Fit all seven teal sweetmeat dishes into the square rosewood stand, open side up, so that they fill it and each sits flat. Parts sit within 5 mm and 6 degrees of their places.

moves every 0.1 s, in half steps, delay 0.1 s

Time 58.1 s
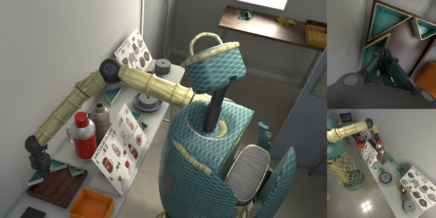C543 R378823456499600501595501468003e461694509

hold
hold
hold
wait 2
R500500500
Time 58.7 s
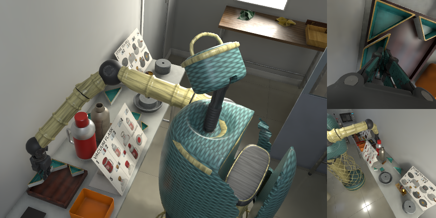C543 R378823456499600501595502468003e461695509

R501500501
hold
hold
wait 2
R501502501
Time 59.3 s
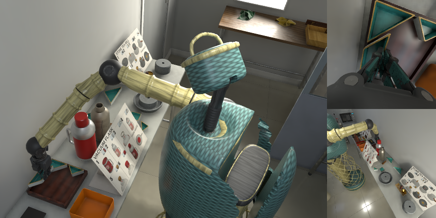C543 R378824457499600501595502468003e461695509

R501506501
R500510500
R500510500
R500510500
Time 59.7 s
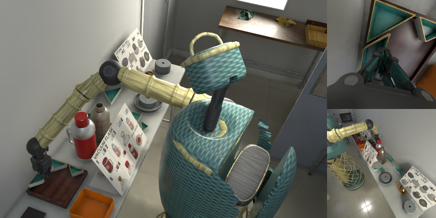C543 R378825457499600501595501468003e460696509

R501510499
R503510500
R503510500
R501510501
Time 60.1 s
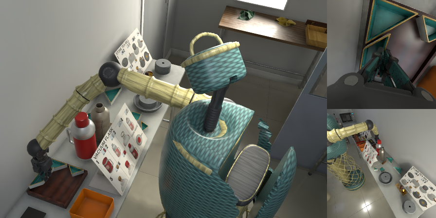C543 R379828457499600501595502468003e460697509

R500510500
R499510499
R497510500
R497508500
